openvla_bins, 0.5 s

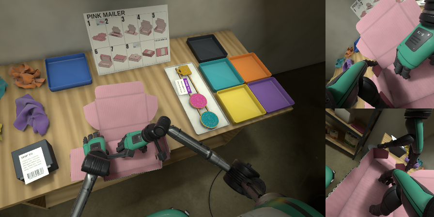R -127 190 855, -14 52 84, -97 11 -23, 72, tips 15 2 124, 21 88 125, 4 91 125, -12 91 122, -28 93 108. L -233 180 781, -12 55 83, 33 81 -49, 96, tips 17 31 114, 23 -121 117, 4 -138 115, -16 -134 108, -36 -119 90. Base. Camera 1654, 13 -52 -84

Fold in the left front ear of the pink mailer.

128 128 128 128 128 128 189 128 128 128 128 128 128 128 128 128 128 128 128 128 128 128 131 136 124 128 128 128 254 128 128 128 128 128 128 128 128 128 128 128 128 128 128 128 128 128 128
